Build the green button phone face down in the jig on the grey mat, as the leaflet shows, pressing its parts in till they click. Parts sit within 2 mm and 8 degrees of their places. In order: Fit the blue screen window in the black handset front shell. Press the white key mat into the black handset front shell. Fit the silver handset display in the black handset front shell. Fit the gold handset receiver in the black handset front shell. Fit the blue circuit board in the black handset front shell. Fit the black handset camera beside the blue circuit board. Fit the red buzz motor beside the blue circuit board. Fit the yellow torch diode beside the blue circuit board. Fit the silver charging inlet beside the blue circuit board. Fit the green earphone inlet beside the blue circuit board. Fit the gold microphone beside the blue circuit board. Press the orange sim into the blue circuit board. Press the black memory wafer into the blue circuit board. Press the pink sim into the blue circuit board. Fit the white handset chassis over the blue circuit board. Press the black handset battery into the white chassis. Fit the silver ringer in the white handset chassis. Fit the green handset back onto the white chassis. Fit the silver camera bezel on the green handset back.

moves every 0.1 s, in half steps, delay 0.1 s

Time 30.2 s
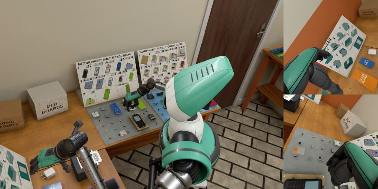C540 R506795557491599490402489485000t521544580i517548625m506543574r490540567l478539560e615758559 L442725399500600500600500492096t515512623i521394624m504394625r487393622l472396602e513733355

R410494447507484519500e435484561
R414494442509484519500e433474561
R420496438509482519500e427466561
R428498439511478521500e426454559
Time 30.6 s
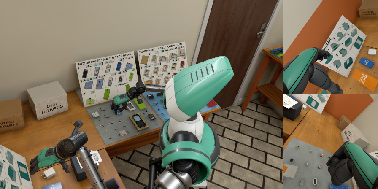C540 R487794546480598494406479474000t521544580i517548625m506543574r490540567l478539560e600753572 L441725399500600500600500492096t515512623i521394624m504394625r487393622l472396602e513733355

R440504441513476519500e426444557
R452508450513476517500e426434551
R467512459511476515500e429420545
R480514472511476513500e435410537
